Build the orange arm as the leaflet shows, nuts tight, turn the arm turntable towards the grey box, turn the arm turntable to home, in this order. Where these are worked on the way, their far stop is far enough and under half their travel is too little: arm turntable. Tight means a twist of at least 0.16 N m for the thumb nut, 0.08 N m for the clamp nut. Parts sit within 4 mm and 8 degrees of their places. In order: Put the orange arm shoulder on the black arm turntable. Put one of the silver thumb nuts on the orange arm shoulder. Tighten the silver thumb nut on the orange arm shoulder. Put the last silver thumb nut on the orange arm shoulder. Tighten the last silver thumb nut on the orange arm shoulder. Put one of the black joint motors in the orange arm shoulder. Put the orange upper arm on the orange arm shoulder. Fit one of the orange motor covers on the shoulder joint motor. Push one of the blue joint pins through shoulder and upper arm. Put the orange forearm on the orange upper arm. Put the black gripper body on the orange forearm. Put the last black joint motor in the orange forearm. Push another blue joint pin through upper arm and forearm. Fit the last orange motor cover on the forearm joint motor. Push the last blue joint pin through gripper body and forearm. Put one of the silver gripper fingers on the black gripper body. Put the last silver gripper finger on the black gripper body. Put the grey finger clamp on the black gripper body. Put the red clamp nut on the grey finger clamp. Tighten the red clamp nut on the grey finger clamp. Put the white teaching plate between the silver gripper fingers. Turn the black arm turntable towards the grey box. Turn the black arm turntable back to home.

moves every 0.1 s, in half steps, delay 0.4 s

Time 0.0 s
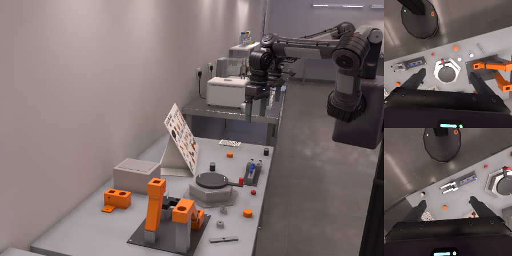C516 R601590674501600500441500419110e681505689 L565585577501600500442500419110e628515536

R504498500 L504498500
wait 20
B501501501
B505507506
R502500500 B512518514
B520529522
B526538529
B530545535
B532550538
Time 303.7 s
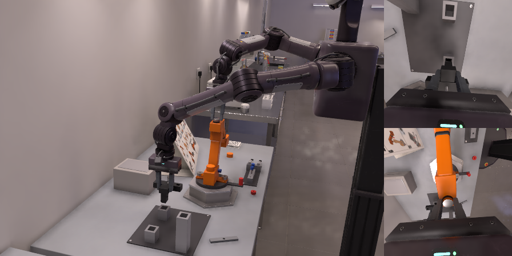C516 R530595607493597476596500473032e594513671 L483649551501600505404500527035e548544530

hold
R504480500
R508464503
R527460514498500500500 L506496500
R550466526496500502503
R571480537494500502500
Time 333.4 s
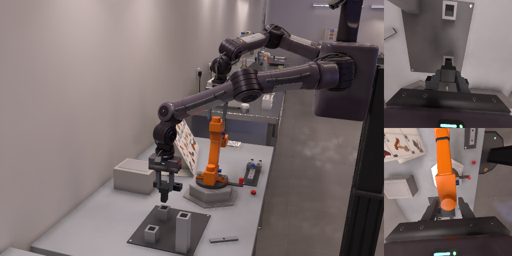C516 R530595607495599484596500472051e593510664 L482649551501600505404500527035e548544530

R578490558506514496492e538472557
R586504564506516496500e540480561
R582512564506518496488e536494559
R570522557506520494500e529506548
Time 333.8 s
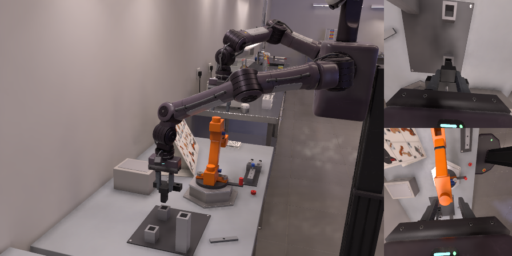C516 R535585611495599486595500469054e596506668 L482649551501600505404500527035e548544530

R556530550507526492500e522506532
R545536545507532492500e514510523
R537540541507534492497e508518523
R535546541505534492507e503524520
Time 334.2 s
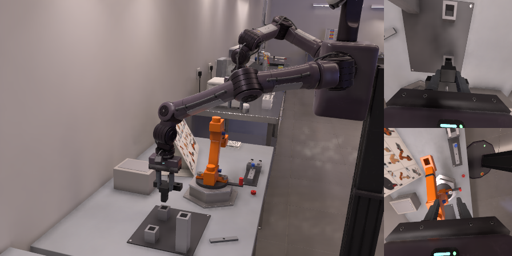C516 R552587625496600491590500457042e606501683 L483648551501600505404500527035e548544530

R533548541505534492500
R533550541505534492500
R531550540507534492500
R531550538506534494500
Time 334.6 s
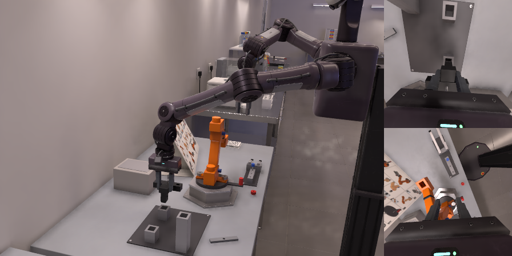C516 R561596635500600497577498436039e610504690 L482649551501600505404500527035e548544530

R532550534504534494497
R531550536505536492507
R529550536505536492500
R528552534506534494500
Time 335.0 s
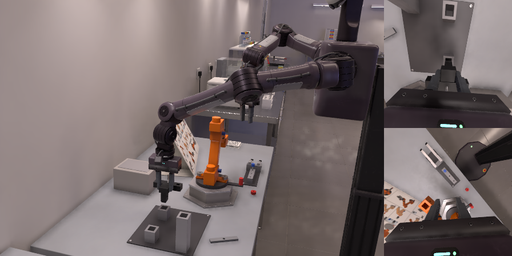C516 R567607644505600500557497418039e611510695 L483649551501600505404500527035e548544530

R528556528506532494500e500528506
R526566524504524496500e498532504
R525576518502516498497e496544504
R521586510500508498500e488550497
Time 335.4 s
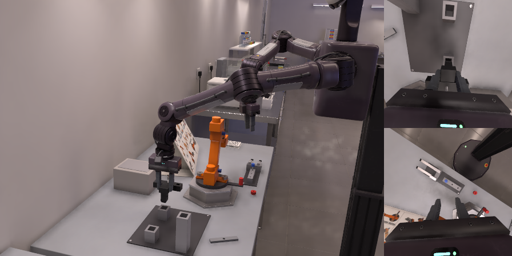C516 R574619652511599502532498405036e613517700 L483649551501600505404500527035e548544530

R520594501e483554491
R516590497
R514578497e493558491
R512558497e500554496
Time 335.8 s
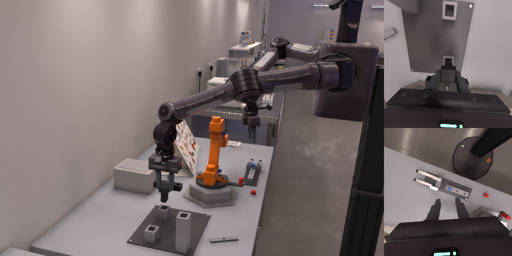C516 R579635657515599502515500401036e613525701 L483648551501600505404500527035e548544529

R510540497e502540496
R506520500
hold
hold
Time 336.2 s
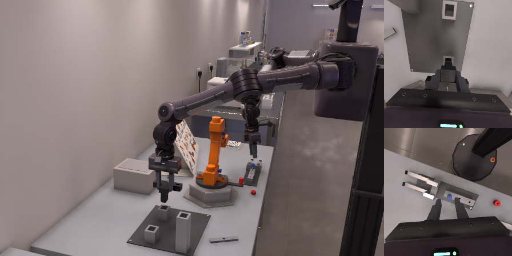C516 R582654656515599502516500401033e610538699 L482649551501600505404500527035e548544530

R502498500
hold
hold
R502498500
hold
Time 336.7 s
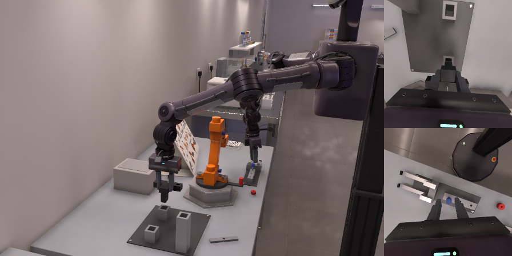C516 R582658656515599502516500401033e611543699 L483649551501600505404500527035e548544530

hold
R502502500500500500503
R502508500
R504512500
R504514500500500502496
R504514500
R504514500
R502512498
